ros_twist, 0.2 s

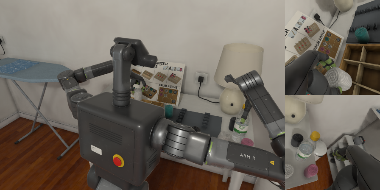R 410 -414 233, 0 0 -100, 86 -50 0, 96, tips 15 -12 123, 21 106 124, 4 106 125, -13 107 122, -28 104 102. L 520 241 151, 0 0 -100, -81 59 0, 45, tips 15 -16 124, 24 -75 126, 6 -76 126, -10 -43 56, -22 -42 51. Camera -417 -391 738, 74 47 -48, 52 -85 -4

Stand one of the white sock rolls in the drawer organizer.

right_twist: {linear: {x: 0.000, y: 0.000, z: 0.000}, angular: {x: 0.00, y: 0.00, z: 0.00}}
right_gripper: {position: 0.096}
right_thumb: {thumb_x: 0.000, thumb_y: 0.000, thumb_z: 0.000}
right_index: {index_x: 0.000, index_y: 0.000, index_z: 0.000}
right_middle: {middle_x: 0.000, middle_y: 0.000, middle_z: 0.000}
right_ring: {ring_x: 0.000, ring_y: 0.000, ring_z: 0.000}
right_little: {little_x: 0.000, little_y: 0.000, little_z: 0.000}
left_twist: {linear: {x: 0.015, y: 0.104, z: -0.041}, angular: {x: 0.00, y: 0.00, z: 0.00}}
left_gripper: {position: 0.031}
left_thumb: {thumb_x: 0.000, thumb_y: 0.000, thumb_z: 0.000}
left_index: {index_x: 0.000, index_y: 0.000, index_z: 0.000}
left_middle: {middle_x: 0.000, middle_y: 0.000, middle_z: 0.000}
left_ring: {ring_x: 0.000, ring_y: 0.000, ring_z: 0.000}
left_little: {little_x: 0.000, little_y: 0.000, little_z: 0.000}
